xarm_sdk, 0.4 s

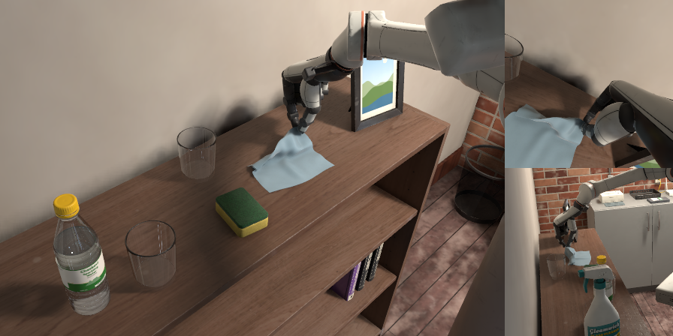R 629 276 1002, 0 0 -100, 83 56 0, 0, tips 21 56 175, 23 77 177, 9 64 89, -14 61 79, -31 59 72. Camera -340 378 1631, 79 0 -62, 3 -100 3
arm.set_servo_cartesian([628.5, 275.9, 1002.5, -179.8, -0.1, 124.0])
arm.set_gripper_position(0)
arm.move_thumb(20.8, 56.3, 174.9)
arm.move_index(23.3, 76.5, 176.6)
arm.move_middle(9.0, 63.5, 88.6)
arm.move_ring(-14.2, 61.1, 79.3)
arm.move_little(-30.9, 59.3, 72.1)

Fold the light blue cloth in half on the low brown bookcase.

arm.set_servo_cartesian([646.2, 285.9, 987.5, -180.3, -0.1, 124.0])
arm.move_thumb(23.7, 70.8, 169.8)
arm.move_index(25.6, 61.5, 170.7)
arm.move_middle(8.8, 63.3, 89.2)
arm.move_ring(-14.4, 61.6, 78.9)
arm.move_little(-30.2, 59.1, 72.6)
